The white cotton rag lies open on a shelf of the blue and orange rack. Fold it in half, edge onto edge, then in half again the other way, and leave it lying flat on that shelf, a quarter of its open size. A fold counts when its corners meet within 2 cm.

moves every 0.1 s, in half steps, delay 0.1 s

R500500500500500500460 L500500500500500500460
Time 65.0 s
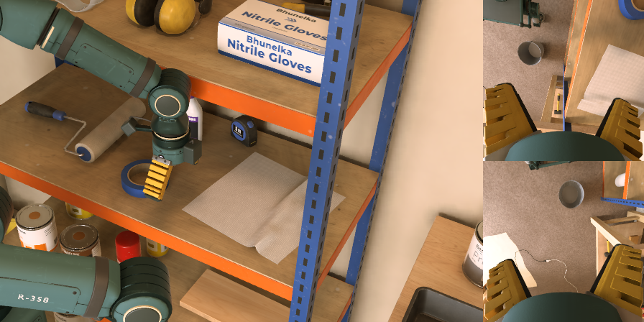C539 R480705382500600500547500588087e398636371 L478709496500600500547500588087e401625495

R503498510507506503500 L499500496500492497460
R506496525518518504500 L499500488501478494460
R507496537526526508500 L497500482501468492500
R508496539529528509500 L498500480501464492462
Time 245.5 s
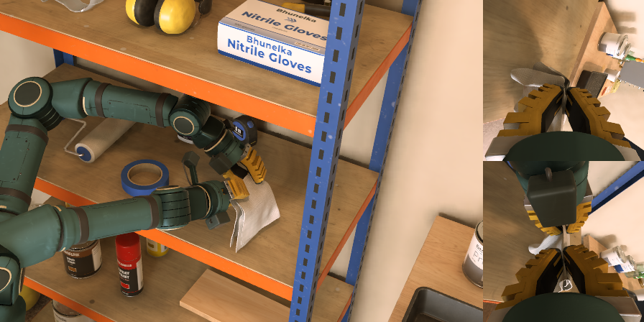C539 R509725506561537570566427481002e416691419 L519728524570570486567428481002e403702546

R542490479527500493500 L543470481529502492500
R548498478525500490500 L548482478523500491500
R547508476519500489500 L545494477516500488500
R541512478513500488500 L538502480513500488500
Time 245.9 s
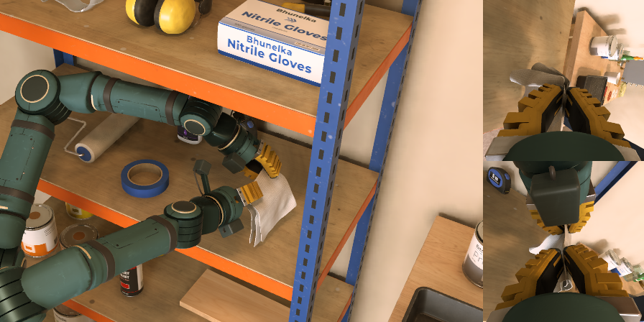C539 R517723502563521575562428468002e430705404 L528722520574567498563430467002e410695540

R528514487509500489500 L525508490507500490500
R517514493506500491500 L514510492504500492500
R508508497
R502502499 L500502497
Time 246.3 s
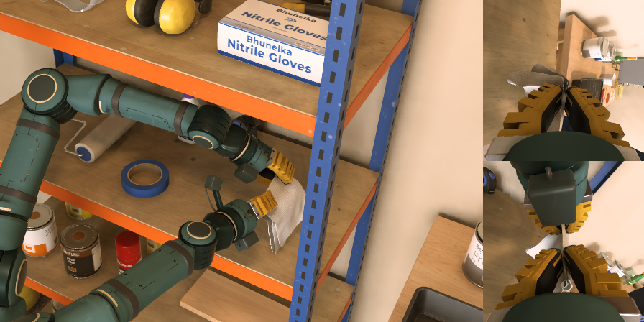C539 R523726499564512576557426464002e435715399 L533724517578562501558428463002e413693538

hold
hold
hold
hold
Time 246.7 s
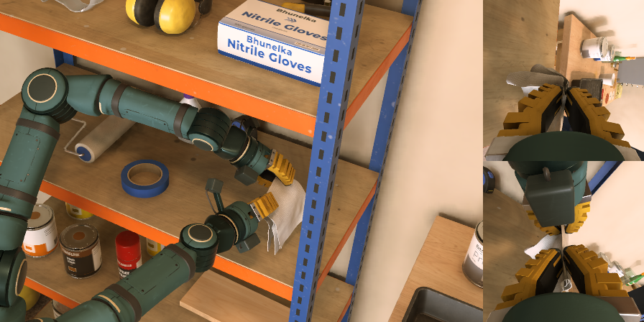C539 R523726499564512576557426464002e435715399 L533724517578562501558427463002e413693538

hold
hold
hold
hold
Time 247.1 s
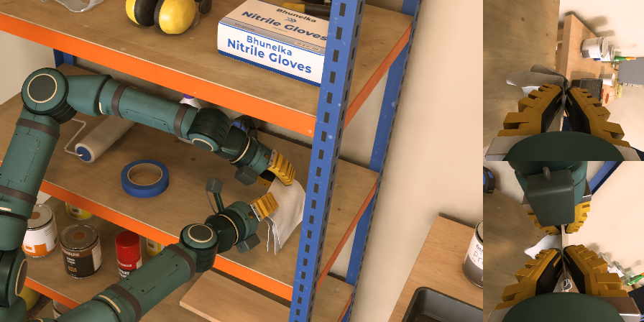C539 R523726499564512576557426464002e435715399 L533724517578562501558427463002e413693538

hold
hold
hold
hold
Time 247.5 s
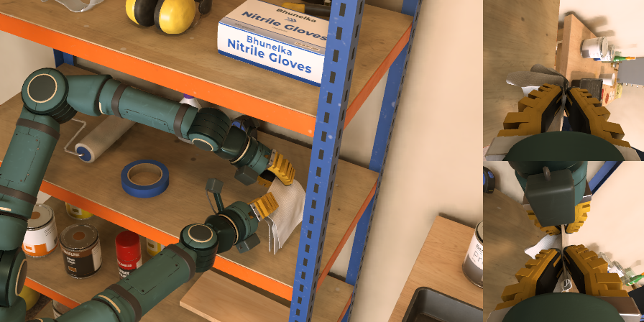C539 R523726499564512576557426464002e435715399 L533724517578562501558427463002e413693538

hold
R498514501500500497500 L500510503499500496500
R495528504501500492500 L496522505500500490500
R490538510500500490500 L490532510499500488500
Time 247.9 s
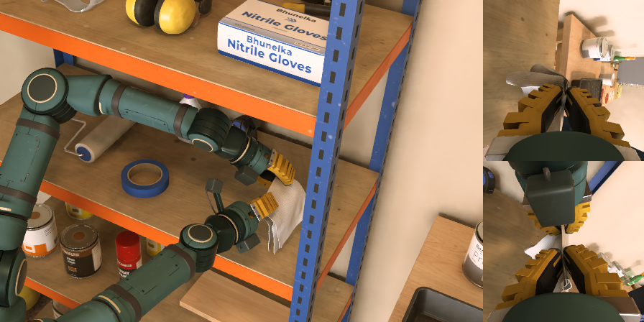C539 R523726499564512576556426464002e436716399 L533724517579561501557427463002e412693538

R482534516501500487500 L481532514499500488500
R468530523501500487500 L468528523499500488500
R458526528500500490500 L458524528500502490500e451528528
R451520531503500493500 L451520531503502493500e445552543
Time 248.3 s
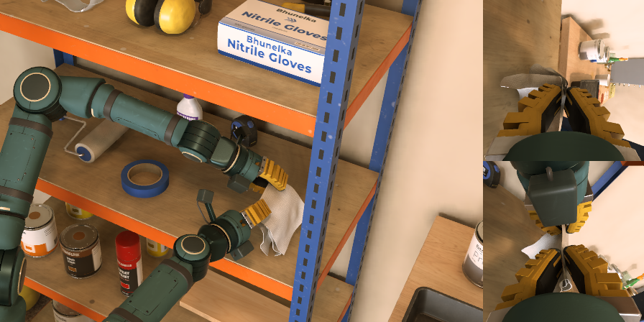C539 R518734503565506576549421464002e441732395 L528731521584554501550422464002e404695542

R447518533504500495500 L447516533502500496500e446582554
R446522532504500499500e504528505 L445518533503500500500e452606560
R448520530504500505500e502516506 L450520529502500503500e462614553
R448522528503498510500e501510504 L450526526504498509500e471598538
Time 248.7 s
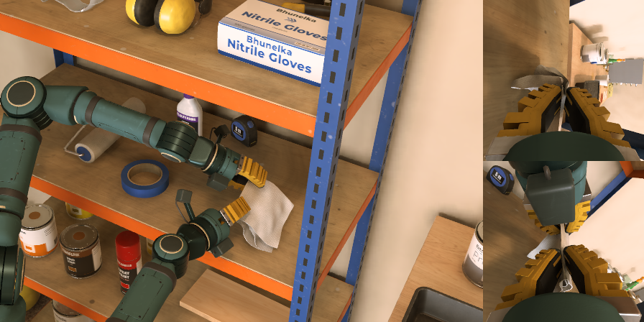C539 R509738509565503576547421462002e441738395 L518734527585552501549421462002e396709550

R449528522505498516500e500510503 L452530522505498516500e479576525
R453528517505498521500e501502502 L455534516505498524500e486554515
R455532516503498525500e500500503 L456538515504498526500e490540510
R457532516503498528500 L461540514504498529500e496524505
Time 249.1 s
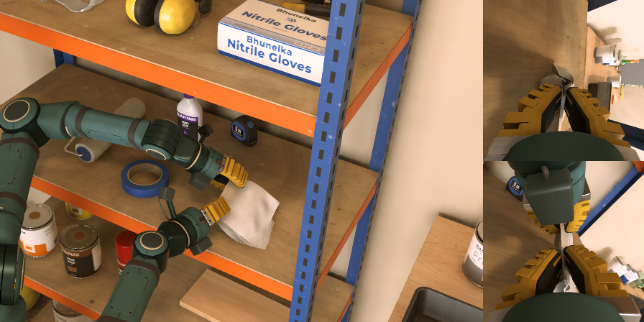C539 R497744514564509577558429460002e441739396 L507741532578562505558429461002e390727557

R461530514504498529500 L464540511505498531500e500510503
R465530513507498530500 L468536511507500530500e504498499
R468530511508498529500 L468534511508500529500e503490498
R474524509506498525500 L473528510507500527500e508488497
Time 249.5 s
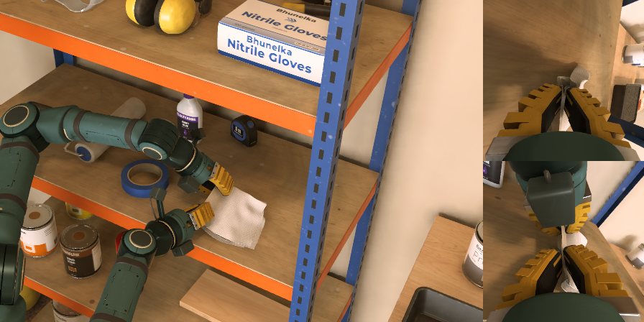C539 R490749517560517578570441459002e441740396 L500748534566574507570442459002e389729557

R479516508505500521500 L479520508506500523500e508488497
R487508507504500512500 L489510505502500513500
L497504502
hold
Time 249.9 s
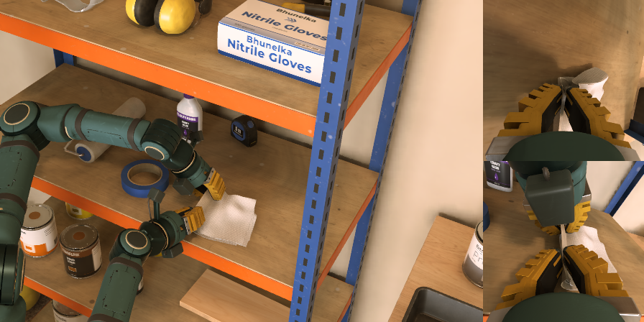C539 R485753518557522579578454457002e442742397 L496752536555583511578454457002e390727557

hold
hold
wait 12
R498500501500500500530 L498500501500500500530
hold
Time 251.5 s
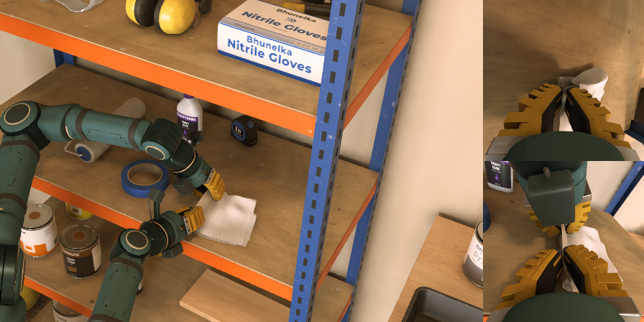C539 R486753518557522579578454457002e442742397 L496753536554583510578455457002e390727557

R496500501 L497500502
Le498504501
R497500502 L497500502
R495500504501500502508 L496500501502500503508e504508502
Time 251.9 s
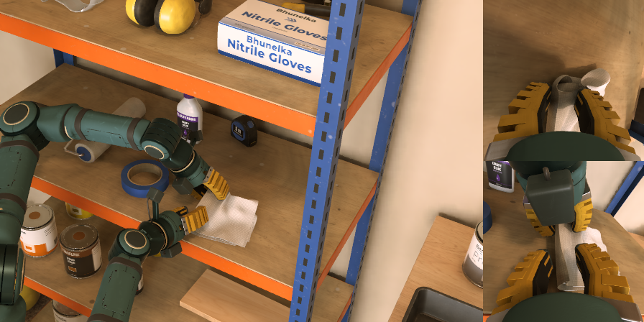C539 R485753519557522579578454457032e442742397 L495753537554583510578454457032e390728557

R482500506505500511500 L489500505508500514500e516502501
R467500506511500522500 L484498509513500525500e526492498
R457498502513500525500 L479496512518498531500e530472493
R457496492512500523500 L477498512519500533503
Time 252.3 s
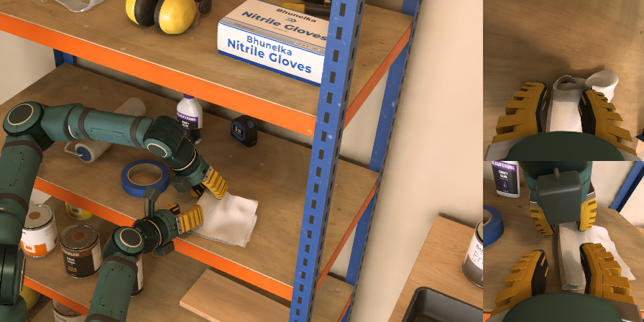C539 R480753520555524580582464455042e442743397 L493752538545588516582466454042e392727557

R459490471511500522500 L477496512517500534500
R468490456510500517500 L478494511514500529500
R481492467505500511500 L487496507510500517500
R492498486 L494498502
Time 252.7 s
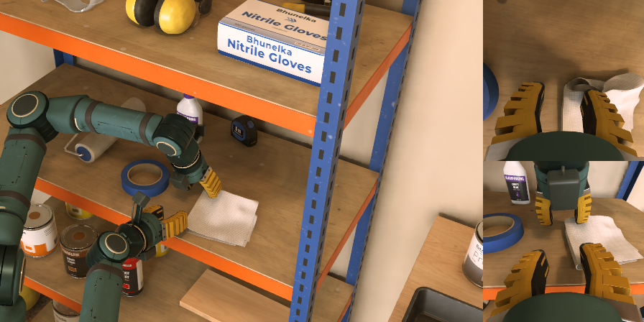C539 R473751513551525582586479453042e442746391 L488751540525593527587490452047e397719554

hold
R501500502500500500500 L500500500
hold
R500500500
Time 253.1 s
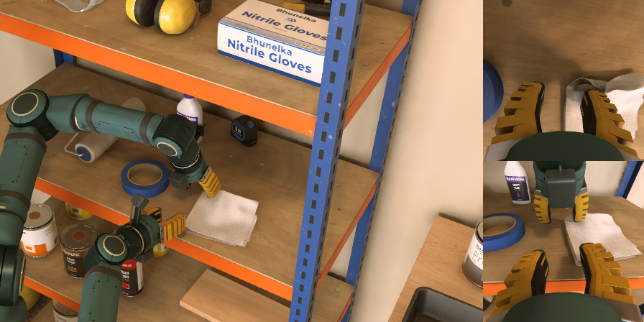C539 R472751513551525582586480453042e442746389 L488751540524593528587492452047e397717554

R500500497501500502500 L503492500498498501500
R500498490504500505500 L509476496500496503500
R500496483505500506500 L515466489498490504495
R499498481505500506500 L516472488495480504500
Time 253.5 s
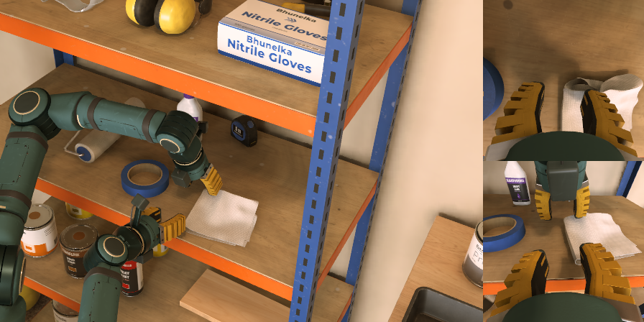C539 R472751511551525583586483452042e442747387 L489747540522594527589493455047e400714553

R500498483504500505500 L519482489493472500500
R502498486504500505500 L521490488489468498505
R504498485504500505500 L521492488488466497500e530496493
R504498485502500506500 L519492489488464497500e530496493
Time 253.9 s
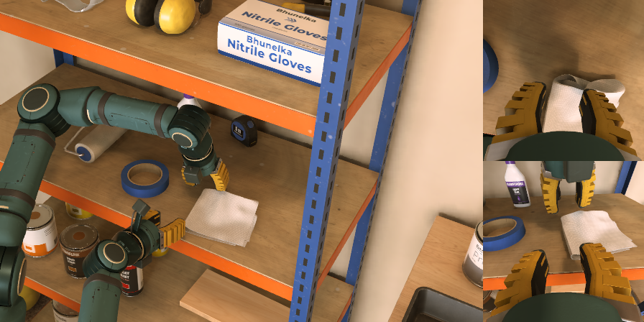C539 R472750508550525583587488452042e442748383 L493744537516595525597490476044e406711550

R505498486501500504500 L519494489488464497500e527494493
R506498488502500503500 L521494488488464497500e527494493
R506502488502498503500 L521494488488464497500
R507502490502498503500 L521494488489466498500
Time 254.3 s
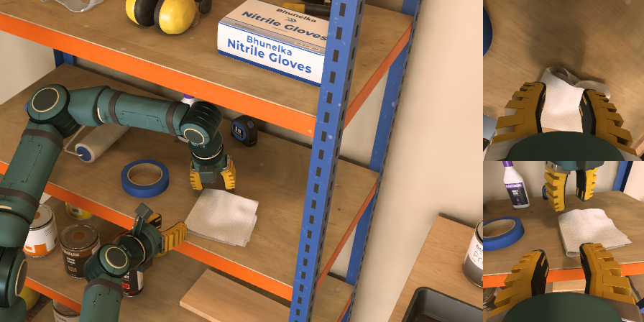C539 R473750505549525583587491452042e442748381 L497743535513597521599487499044e410710549

R510500490502500503500 L519494489489464498500
R510500490 L521494488488464497500
R511500492501500502500 L521494488488464497506
R511502492501500502500 L521496488489464495500
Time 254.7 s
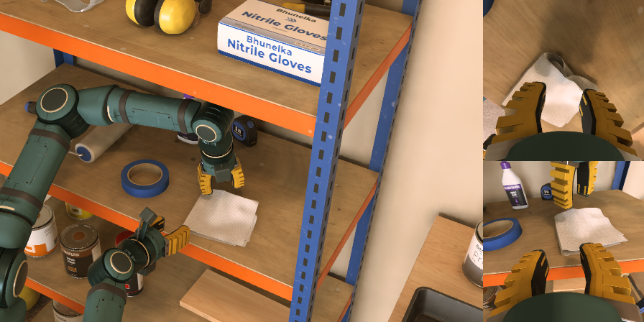C539 R475750503548525584587493452042e442748379 L502742532510598515595486528044e417708547

R511502492e500506493 L522498486489464495500e523502494
R510502490500500503500e500502493 L525500484486466495500
R511500492501500504500 L527504483486466495500
R511500492 L524506482488466494500
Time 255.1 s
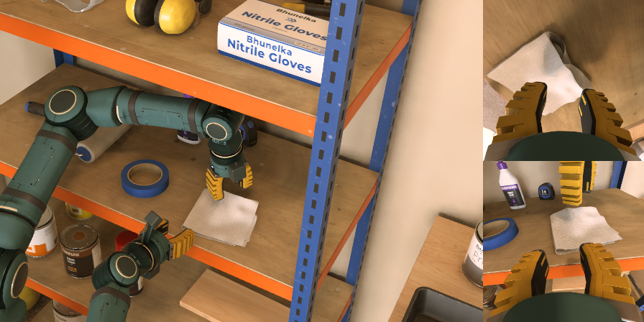C539 R478751501548525584587495452042e441748377 L507742529510599509584487552042e421709545

R511500492 L526506481489464495500
R513502491501500502500 L527506483488464494500
R513502491 L527506483488466494500
R511502492501500502500 L526506481488466494500e519508496
